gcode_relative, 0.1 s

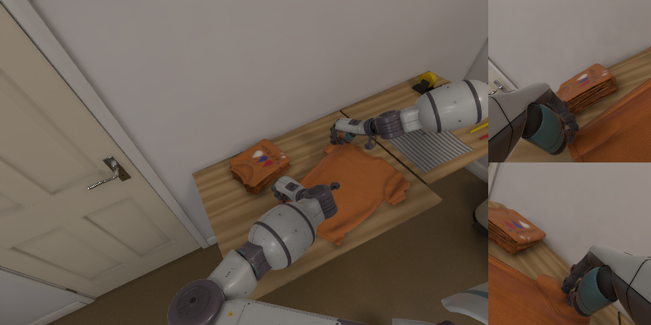R 814 -16 895, 24 11 -96, 87 42 26, 0, tips 16 55 151, 34 63 153, 5 71 156. L 659 295 869, 23 12 -96, -86 -44 -26, 0, tips 22 -55 151, 34 -67 154, 6 -65 153. Base. Camera 168 459 1734, 64 -6 -77, -28 -95 -16

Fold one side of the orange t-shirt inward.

T1 G91 G1 X-7.0 Y-3.4 Z-2.2 A0.6 B-1.3 C0.2 S0.0
T2 G91 G1 X-5.4 Y-2.7 Z-1.1 A0.6 B-1.4 C0.0 S0.0
